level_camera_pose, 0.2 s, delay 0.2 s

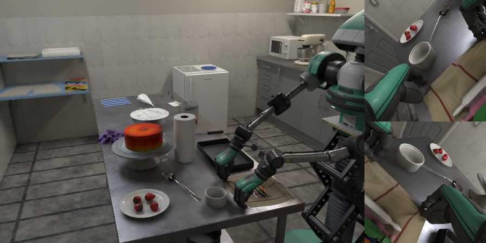R 185 738 1279, 0 100 0, -88 0 -47, 0, tips 15 43 124, 23 52 126, 2 47 125, -12 47 122, -28 49 109. L 235 740 1089, -1 100 0, 100 1 7, 0, tips 15 -50 120, 22 -55 124, 4 -53 123, -12 -51 122, -28 -53 109. Base. Camera 1594, 0 34 94, 100 1 0
R546684570500600500412500453000t500500500i500500500m500500500r500500500l500500500 L559685522499600500600501507000t500500500i500500500m500500500r500500500l500500500 B500500500

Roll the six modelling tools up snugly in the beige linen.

R548681571500600500412500453000t504533482i496480491m503491495r500501500 L561682523500600500600500507000t504481489i497516493m501506498r500501500l501501500
